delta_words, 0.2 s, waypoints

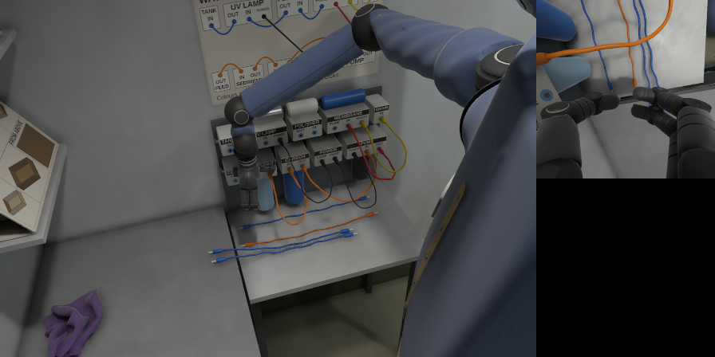R -141 961 1137, -2 99 11, -7 11 -99, 18, tips 0 -21 159, 15 20 160, -15 20 160. Base. Camera 1883, -6 61 79, 100 9 0

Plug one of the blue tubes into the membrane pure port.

R left 24 down 57 away 10 tipaway 1 ccw 11 close 1t500500500i500500500m500501500 B500500500
